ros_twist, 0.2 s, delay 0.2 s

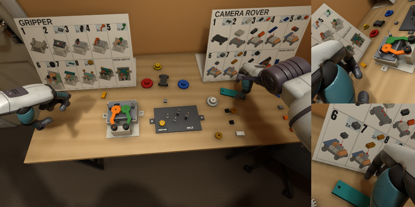R 850 -582 60, 1 0 -100, 97 -24 1, 44, tips 21 14 150, 21 102 151, 9 55 92. L 655 91 150, 1 0 -100, -85 52 -1, 16, tips 24 -32 133, 26 -84 135, 9 -54 93. Base. Camera 456 -234 601, 49 1 -87, 3 -100 0

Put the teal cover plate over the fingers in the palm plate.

right_twist: {linear: {x: 0.011, y: -0.002, z: -0.092}, angular: {x: -0.01, y: -0.04, z: -0.04}}
right_gripper: {position: 0.035}
right_thumb: {thumb_x: 0.008, thumb_y: 0.014, thumb_z: -0.025}
right_index: {index_x: 0.009, index_y: -0.016, index_z: -0.025}
right_middle: {middle_x: 0.000, middle_y: 0.000, middle_z: 0.000}
left_twist: {linear: {x: 0.000, y: 0.000, z: 0.000}, angular: {x: 0.00, y: 0.00, z: 0.00}}
left_gripper: {position: 0.016}
left_thumb: {thumb_x: 0.000, thumb_y: 0.000, thumb_z: 0.000}
left_index: {index_x: 0.000, index_y: 0.000, index_z: 0.000}
left_middle: {middle_x: 0.000, middle_y: 0.000, middle_z: 0.000}
cmd_vel: {linear: {x: 0.000, y: 0.000}, angular: {z: 0.00}}
